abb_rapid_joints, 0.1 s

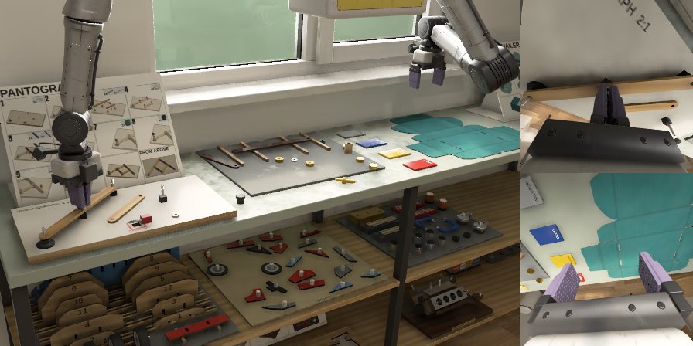R joints -36 17 35 133 34 -106 -12, 165 -447 189, 0 0 -100, 0 -100 0, 94. L joints -46 86 -40 77 -23 12 -45, 43 699 64, 0 0 -100, 44 -90 0, 4. Torso joints 500. Base. Camera -1130 929 600, 80 -47 -38, -50 -87 2
T_ROB_R: MoveAbsJ [-35.5,17.3,35.0,132.6,33.6,-106.3,-12.3], vmax, fine, tool0;
T_ROB_R: g_MoveTo 94.0;
T_ROB_L: MoveAbsJ [-45.8,86.2,-39.8,76.6,-22.7,11.8,-44.6], vmax, fine, tool0;
T_ROB_L: g_MoveTo 4.5;
Set_torso [500.4];
Set_base [0.0,0.0,0.0];

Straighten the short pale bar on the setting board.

T_ROB_L: MoveAbsJ [-44.7,85.8,-40.5,76.2,-24.2,11.9,-43.4], vmax, fine, tool0;
T_ROB_L: g_MoveTo 0.2;
Set_base [0.0,-0.2,0.0];
